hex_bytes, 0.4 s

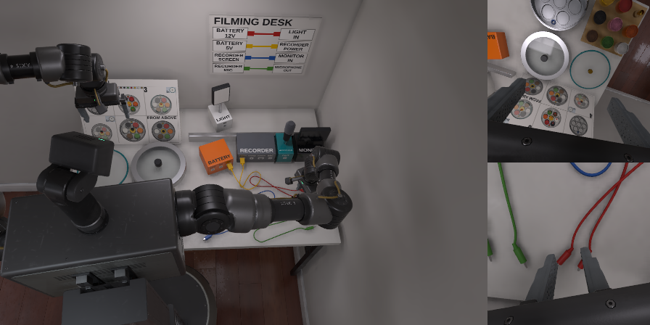R 345 1314 619, 0 100 0, -43 0 90, 32. L -358 906 667, 0 100 0, -98 0 -18, 110. Base. Camera 1381, 7 87 50, 100 -8 0

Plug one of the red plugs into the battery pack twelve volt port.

76A7AD8B47F683EACDB4E800800800800800800000800800800
